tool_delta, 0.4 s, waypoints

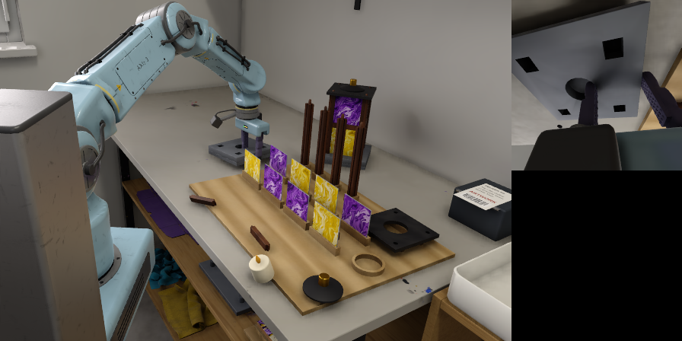R -11 466 1176, 1 100 0, 62 -1 -78, 51. Base. Camera 504, 1 42 91, 100 -3 0

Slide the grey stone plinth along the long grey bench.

R453499496500500511490 B500500500
